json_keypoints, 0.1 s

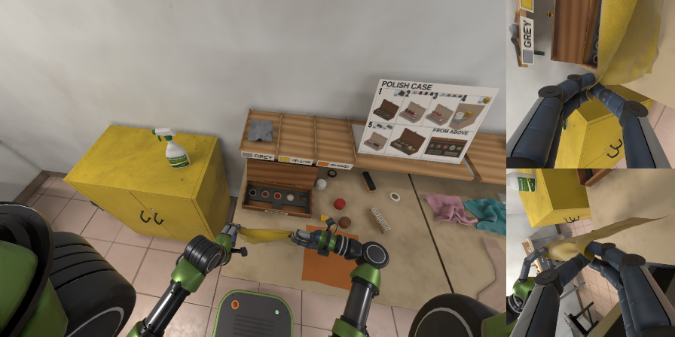R 358 -109 1078, 23 70 -68, -13 -66 -74, 0, tips 0 -5 146, 12 5 148, -12 3 147. L 355 113 1078, 81 -17 -57, -58 -9 -81, 0, tips 0 6 146, 12 -3 148, -12 -3 147. Base. Camera 104 11 1811, 59 9 -80, 14 -99 0
{"right": {"points": [330.1, -193.5, 1159.4, 359.2, -102.8, 1085.8, 356.5, -116.0, 1071.1], "thumb": [0.0, -5.2, 146.3], "index": [11.5, 4.6, 147.5], "middle": [-11.5, 2.7, 147.4]}, "left": {"points": [257.9, 133.8, 1145.5, 348.7, 111.9, 1069.5, 360.4, 113.7, 1085.7], "thumb": [0.0, 6.2, 146.1], "index": [11.5, -2.8, 147.8], "middle": [-11.5, -2.8, 147.2]}, "base": [0.0, 0.0, 0.000]}

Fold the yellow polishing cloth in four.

{"right": {"points": [324.3, -199.0, 1156.3, 347.4, -103.9, 1086.1, 341.5, -115.7, 1071.0], "thumb": [0.0, 5.9, 141.2], "index": [11.5, -4.3, 143.6], "middle": [-11.5, -5.7, 143.7]}, "left": {"points": [247.6, 133.3, 1145.7, 338.0, 111.4, 1069.3, 349.8, 113.2, 1085.3], "thumb": [0.0, -3.7, 140.9], "index": [11.5, 6.9, 143.2], "middle": [-11.5, 5.7, 143.0]}, "base": [0.0, 0.1, 0.000]}
